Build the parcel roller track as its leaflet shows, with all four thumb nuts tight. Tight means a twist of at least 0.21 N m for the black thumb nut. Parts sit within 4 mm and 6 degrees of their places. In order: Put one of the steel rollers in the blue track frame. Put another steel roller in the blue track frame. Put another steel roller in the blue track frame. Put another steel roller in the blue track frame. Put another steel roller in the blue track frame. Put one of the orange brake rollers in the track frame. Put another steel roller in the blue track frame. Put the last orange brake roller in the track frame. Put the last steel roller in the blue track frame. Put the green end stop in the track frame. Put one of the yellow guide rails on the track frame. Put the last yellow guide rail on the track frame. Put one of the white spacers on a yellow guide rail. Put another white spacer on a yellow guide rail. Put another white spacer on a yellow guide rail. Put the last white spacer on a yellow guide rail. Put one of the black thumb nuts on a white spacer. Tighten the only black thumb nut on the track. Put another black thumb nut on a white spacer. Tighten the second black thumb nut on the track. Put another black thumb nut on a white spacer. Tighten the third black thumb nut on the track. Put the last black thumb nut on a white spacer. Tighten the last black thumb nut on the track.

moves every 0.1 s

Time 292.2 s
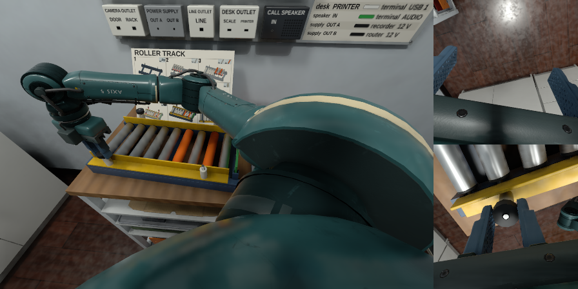C545 R416590329500600500593500463028e487550346 L368552216500600500443500418110e409492154 E444545

R500500499500551500500
R500500499500532500500
hold
hold
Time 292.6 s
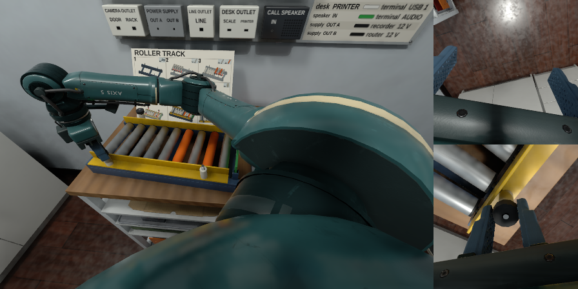C545 R416590329500600500564500423028e487551345 L368552216500600500443500418110e409492154 E444545

hold
R500499500500497500514
R500499500500491500509
R500499499500474500500
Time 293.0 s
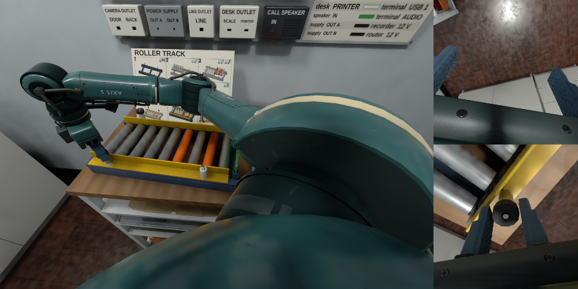C545 R416590329500600500569500427036e487551346 L368552216500600500443500418110e409492154 E444545

R500500500500458500500
R500501501500451500500
R500501501500449500500
R500500500500449500500
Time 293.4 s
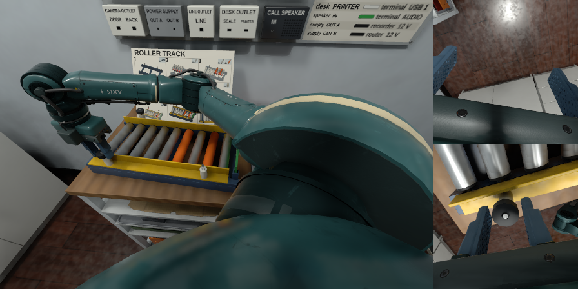C545 R416590329500600500599500489037e487549346 L368552216500600500443500418110e409492154 E444545

R500499500500449500500
R500500500500448500500
R500500500500449500500
R500500500500449500500
